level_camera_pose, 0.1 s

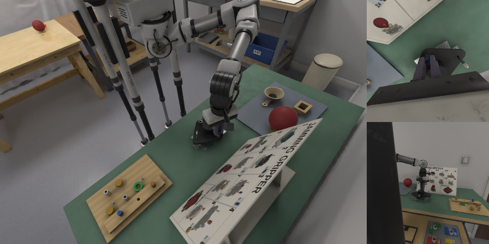R 85 542 392, 1 100 0, -93 1 -37, 13. Base. Camera 618, -7 77 63, 100 9 0
R521636348501600500407501463013 B500500500

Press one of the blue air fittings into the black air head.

R521636348501600500407501462028
